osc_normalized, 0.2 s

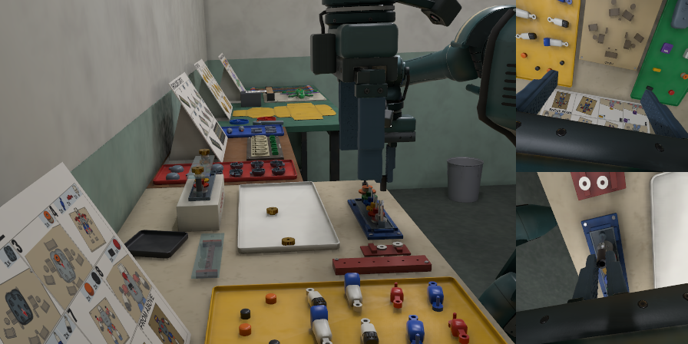R 283 -170 124, 0 0 -100, 100 3 0, 12. L 426 376 305, 0 0 -100, 0 100 0, 110. Base. Camera 514 904 429, 2 -97 -26, -100 -1 -4

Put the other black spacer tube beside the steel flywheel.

[0.003, 0.009, -0.034, 0.000, 0.000, 0.000, 0.99, 0.000, 0.000, 0.000, 0.000, 0.000, 0.000, -1.00, 0.000, 0.000, 0.000]
